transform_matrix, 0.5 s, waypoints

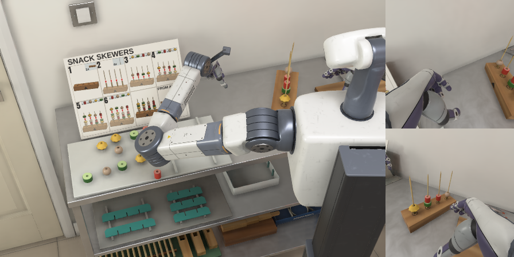R 536 -93 153, -3 48 -88, 94 32 14, 96, tips 15 -12 123, 21 106 124, 4 106 125, -13 107 122, -28 104 102. L 554 307 166, 9 -50 -86, -99 -16 -1, 27, tips 15 -18 125, 15 -76 126, 6 -44 74, -10 -40 66, -22 -39 59. Base. Camera -840 372 1261, 72 3 -69, 2 -100 -1
right matrix: -0.349 0.937 -0.034 0.536 0.815 0.321 0.483 -0.093 0.463 0.141 -0.875 0.153; gripper: 0.096; thumb: 0.015 -0.012 0.123; index: 0.021 0.106 0.124; middle: 0.004 0.106 0.125; ring: -0.013 0.107 0.122; little: -0.028 0.104 0.102
left matrix: 0.137 -0.987 0.087 0.554 -0.853 -0.162 -0.496 0.307 0.504 -0.007 -0.864 0.166; gripper: 0.027; thumb: 0.015 -0.018 0.125; index: 0.015 -0.076 0.126; middle: 0.006 -0.044 0.074; ring: -0.010 -0.040 0.066; little: -0.022 -0.039 0.059
base: 0.000 0.000 0.000

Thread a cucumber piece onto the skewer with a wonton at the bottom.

right matrix: -0.349 0.937 -0.034 0.536 0.815 0.321 0.482 -0.093 0.462 0.140 -0.876 0.153
left matrix: 0.385 -0.894 0.230 0.451 -0.772 -0.448 -0.451 0.473 0.506 -0.004 -0.862 0.165
